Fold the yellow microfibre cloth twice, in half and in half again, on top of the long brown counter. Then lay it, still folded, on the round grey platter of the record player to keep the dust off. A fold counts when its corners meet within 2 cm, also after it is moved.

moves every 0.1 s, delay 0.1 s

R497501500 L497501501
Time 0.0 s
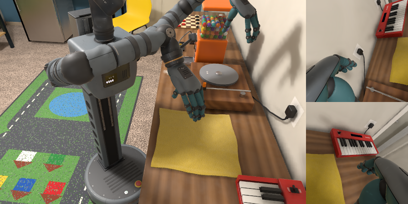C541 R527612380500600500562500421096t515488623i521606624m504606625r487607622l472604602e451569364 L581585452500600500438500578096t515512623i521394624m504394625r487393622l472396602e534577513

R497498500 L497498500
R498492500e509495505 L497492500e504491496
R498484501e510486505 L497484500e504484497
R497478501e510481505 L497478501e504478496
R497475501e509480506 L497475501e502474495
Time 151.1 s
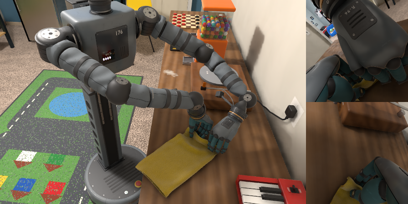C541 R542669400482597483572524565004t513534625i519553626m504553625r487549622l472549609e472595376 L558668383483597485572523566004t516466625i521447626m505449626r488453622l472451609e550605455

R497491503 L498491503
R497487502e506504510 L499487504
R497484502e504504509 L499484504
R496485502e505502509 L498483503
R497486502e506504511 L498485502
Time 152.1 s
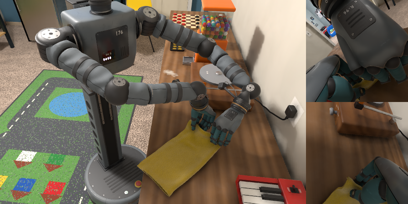C541 R543660402482597484572524565004t513535625i519553626m504554625r487549622l472549609e471594374 L559659384483597485572523566004t516466625i521447626m505449626r488453622l472451609e553601459

R491491495501500499500 L492491496501500498500
R487486492503500497500 L488487493502500497500
R484483489504500495500 L485483490503500496500
R479481485506500493500 L481480485504500494500
R476479482507500492500 L477479482505499493500
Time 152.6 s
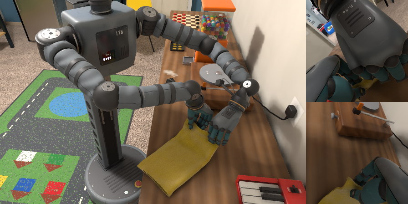C541 R538652396490599490573515566004t513535625i519554626m504554626r487549622l472549609e462592363 L554652379489599489573515566004t516466625i521447626m505449626r488453622l472451609e554597458

R473481480509500491500 L474481480506499491500
R472484479511500490500 L474484480506500490500t503467486e498485475
R472489479511500489500 L474488480506499490500e496486473
R473493479511499488500 L474491480506499491500e493490470
R474498480512499488500 L475496481506500491500e491491468
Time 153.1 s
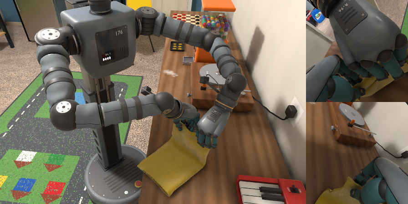C541 R525644385511599509573486567004t513536625i519554627m504554626r487550622l472549609e437598350 L541644368506600500573495568004t516467625i521448626m505449626r488453622l472451609e553589447

R474502480512499489500 L476501482506500490500e488495466
R475506481512499489500 L477505482506499491500e485497467
R476510482512499488500 L477508483506499492500
R477514482511500488500 L478513484505500492500
R478517483511500488500 L479516485504500492500
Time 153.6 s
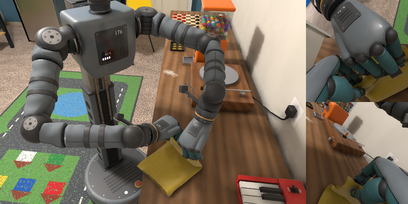C541 R513647375532590530565456561004t513537625i519555627m504555627r487550623l472549609e416610352 L529647358523597512570476567003t516467625i521448626m505450626r488453622l472451609e545585431

R480518485511499490500 L481517487504500493500
R483518488509499491500 L484517489504500494500
R486517491507500492500i500479491 L487515492503500495500
R488515494506500493500 L489513494502500496500
R491511496505500495500 L491510496501500497500
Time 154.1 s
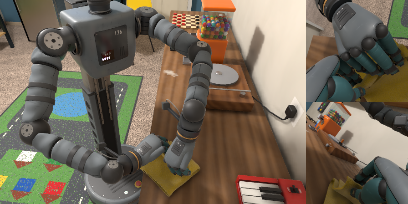C541 R505656369546577544556436553003t514537625i522555627m504555627r487550623l472549609e412620359 L522655352532593518567464565003t516467625i521448626m505450626r488453622l472451609e536588420

R493508497503500497500 L494507498
L497504499500500498500
hold
hold
hold
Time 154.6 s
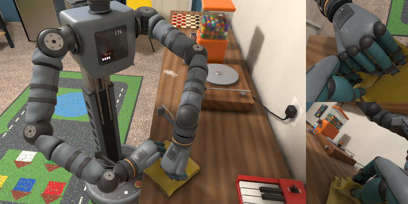C541 R504657368549574546554433551003t514537625i523554627m504555627r487550623l472549609e412621360 L521658351534592518566462565003t516467625i521448626m505450626r488453622l472451609e534589419

R494503498501499499500 L495502499501500500500
R491507496502498498500 L492505497502500499500
R490510496503499498500 L492509497502500498500
R492510496503499497500 L493511497502500498500
R494510498502499497500 L494510499
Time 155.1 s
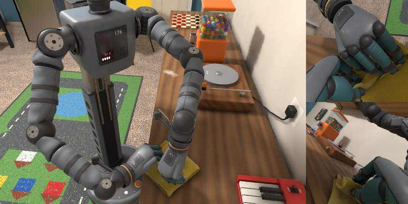C541 R501661366551570550550429549003t514537625i523554627m504555627r487550623l472549609e415623361 L518661349536591521565459564003t516467625i521448626m505450626r488453622l472451609e528591415

R495508500502500498500 L496507501501500498500
L498504502
hold
hold
hold
R497500500t504526489i497484493m500492495r500499499l499502501 Lt502470488i499515494m500506497r500497500l500498500
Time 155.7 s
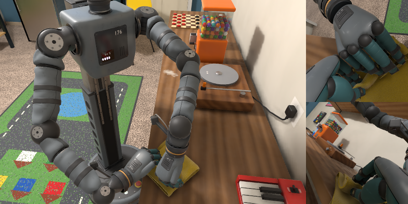C541 R501663366552568552549427548003t514537625i523554627m504555627r487550623l472549609e416624362 L518663349537590522565458564003t516467625i521448626m505450626r488453622l472451609e527592414

R495500499t503508496i498499498m500503498r500509500l498512502 L498499501t501488495i500500499m499493499r500491500l497489502
R496499499498500502500t502487500i499516500m500514499r500518500l499524501 L498499501499500501500t499508499i499483501m499479500r498472502l498478501
R497498499497500503500t502479500i499519500m501518499r500520500l501524500e505494493 L497498501t498516499i498478500m500476499r499473500l500477500
R497497500496500503500t502477500i498521498m501518499r501514499 L497498501498501502500t499520500i498477498m500479499r500481499
R497496499495501504500t500487500i499511498m500510499r501510499l501509499 L496497501497501503500t499513500i499487498m500490500r501493498l501491499
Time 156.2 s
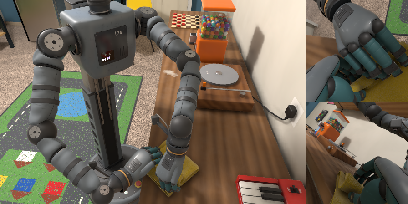C541 R500663365549572549551431551038t515520624i522573626m504574625r487571623l472575610e414622360 L518663348535591520566460564038t515480624i522428626m504426625r486425622l471427610e528593415

R497496499495500505500t500496500i499504499r501506499l501505499 L496496500496500504500t500504500i499495499m500497500l502494499e504499504
R495497498495500505500 L495496499495499505500e504501503
R493497496495500504500t500501500m500499500 L493496497495500504500m500501500
R491497493495500504500r500501500 L491497495495500504500t500499500i500501500l500499500
R489497491496500504500 L488496493495500505500
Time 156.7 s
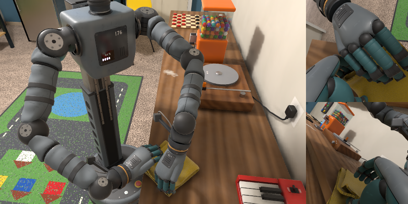C541 R497661362542581542557441557046t515516624i521577625m504577625r488577622l473580609e410618358 L515661346528595512569472567046t515484624i521423625m504423625r487423621l473421609e531592417

R487497489497500504500 L487496491495500505500
R485496488497500503500 L485495490495500505500
R483494486497500503500 L484493489495500504500
R484492486497500502500 L485491489496500503500
R485490488498500501500 L487489490497500503500
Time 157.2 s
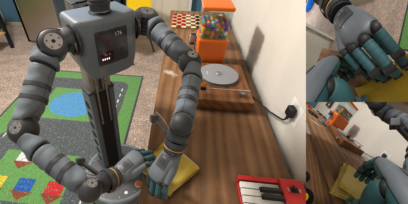C541 R489659354537585537561448560046t515516624i521577625m504577625r488577622l473580609e405613355 L508658339519598504571484569045t515483624i521423625m504423625r487423621l472420609e528593415

R487489490499500501500 L489487493497500503500
R490489493499500502500 L493487497497500503500
R494494497 L496492500498500502500
R497498500
hold
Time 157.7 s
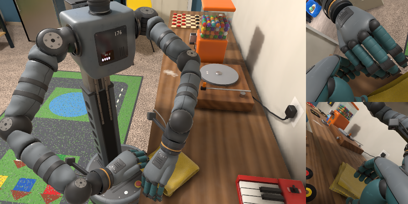C541 R486654351535587535562451561046t515516624i521577625m504577625r488577622l473580609e403611354 L505653336514599500571490569045t515483624i521423625m504423625r487423621l472420609e528592415

hold
R492500497499501500500 L499495504499498501500
R485498492498503500500 L501490506498495502500
R478497489498505501500 L503485512497490504500
R473497487498507502500e486490499 L504484518496485506500e527493523
R471497488498509502500 L504485523495480507500
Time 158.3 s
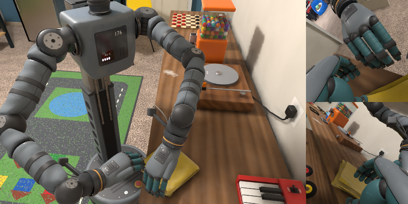C541 R479653347535588531566453559046t515516624i521577625m504577625r488577622l473580609e395607355 L506648339509600498563496577045t515483624i521423625m504423625r487423621l472420609e537590422

R471497490498510501500 L502488526494476507500
R474498493499510501500 L498492527494475506500
R478499495499510502500 L495495527494475505500
R480500497499509502500 L493498526493474504500
R482500498499509502500 L492500525493474503500
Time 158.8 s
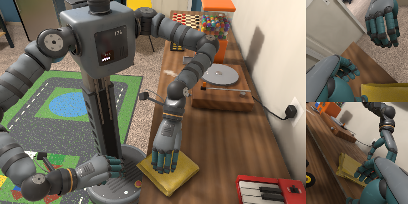C541 R466652342537590522578457546046t515516624i521577625m504577625r488577622l473580609e380600359 L507643352502599487523512597045t515483624i521423625m504423625r487423621l472420609e549590438

R484500499499509502500 L490501523493474502500
R486500501499508501500 L488503522493474501500
R487500502499507501500 L485505521492475500500
R488501502499507501500 L483506520492475499500
R490501502500506501500 L482507517494476498500
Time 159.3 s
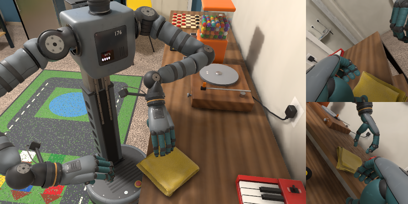C541 R458652341537592514585461534046t515516624i521577625m504577625r488577622l473580609e372592363 L502644365508596474475527593045t515483624i521423625m504423625r487423621l472420609e544605439

R492501503500505501500 L481508514495478498500e476522482
R494501503500505501500 L482508511496482498500
R495501502500504501500 L485507509497486497500
R496501502 L488506507498490497500
R497501502499501500500 L491505504499493498500
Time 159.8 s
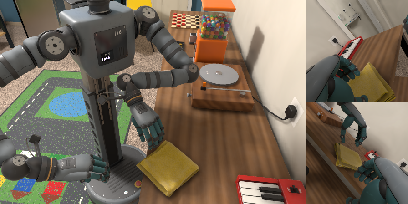C541 R456652342536593510589463527046t515516624i521577625m504577625r488577622l473580609e370588364 L494647371521593470446536576045t515483624i521423625m504423625r487423621l472420609e530616430

L494503502500496499500
hold
hold
hold
L498501499498498500500t500506500i500494500m500494500r500494500l500495500
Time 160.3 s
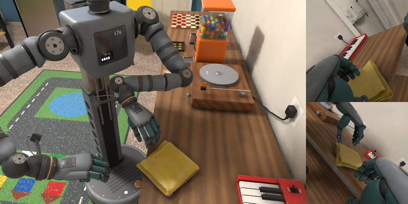C541 R456652342536593509589463526046t515516624i521577625m504577625r488577622l473580609e370588365 L493648372524593471442538572046t515483624i521423625m504423625r487423621l472420609e527617429

L497503497496495499500t500511500i500489500m500489500r500488500l500489499
L496505495494492498500t500511500
L495506493492490498500i500494500e480526512
L496508493491488497500e475533517
L497511494491487495500e475524512
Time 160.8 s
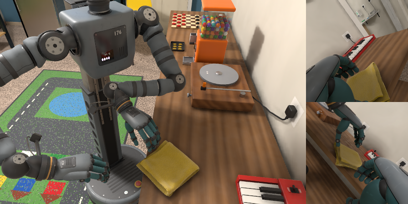C541 R456652342536593510589463526046t515516624i521577625m504577625r488577622l473580609e370588365 L492650369531588464433547557068t515495624i521412625m504412625r487411621l472410608e517627431

L496512493491488494500e477516506
L496516493491489495500e477514506
L497523494492490495500e476515510
L498528496493492495500e476514512
L498529497496495497500e484508507
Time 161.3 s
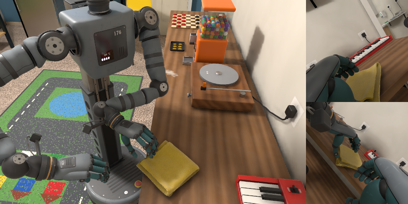C541 R456652342536593509589463526046t515516624i521577625m504577625r488577622l473580609e370588365 L492661365548578459429561534068t515495624i521412625m504412625r487411621l472410608e502636435

L499525498498498499500e493502501
L500519499499499499500e499499499
L500513500e502499498
L499506500
R497500501
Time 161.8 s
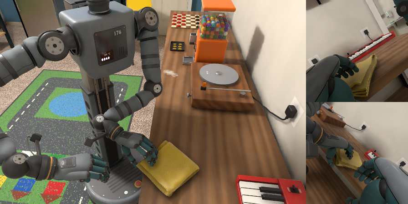C541 R456652342536593510589463526046t515516624i521577625m504577625r488577622l473580609e370588365 L492669364550576459429563531068t515495624i521412625m504412625r487411621l472410608e499636435

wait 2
L499501500
hold
L500500499
L502500497
L505501495e503500502
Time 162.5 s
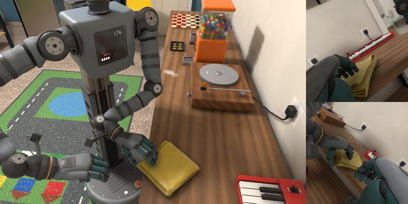C541 R456652342536593509589463526046t515516624i521577625m504577625r488577622l473580609e370588365 L493669363550576459429563531068t515495624i521412625m504412625r487411621l472410608e499636435

L506501494e502501503
L505500495e504500502
L504498496500500500500
L503495497
L502493499
